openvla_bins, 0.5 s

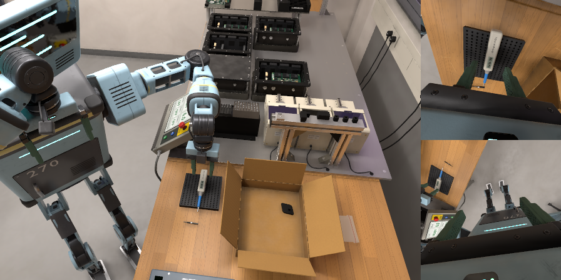R -341 13 725, 0 69 73, -79 45 -43, 110. L -28 116 1131, -3 80 60, 99 10 -9, 52. Camera 1851, 0 -69 -73

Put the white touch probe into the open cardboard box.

128 128 128 128 128 128 255 127 143 148 128 126 127 105
